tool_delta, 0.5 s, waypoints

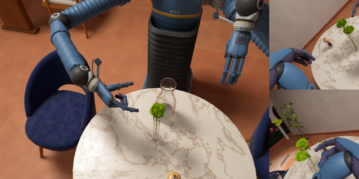R -32 742 544, 94 32 13, 13 1 -99, 85, tips 15 -27 139, 15 111 142, 7 34 81, -9 31 70. L 326 633 590, 0 100 0, 27 0 96, 116, tips 15 27 139, 23 -111 142, 6 -111 142, -11 -112 137. Camera 1003, -3 79 62, 100 4 0

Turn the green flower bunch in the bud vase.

R461551458477512505501t500500500i501500500m500500500r500500500 L500500498500500500500
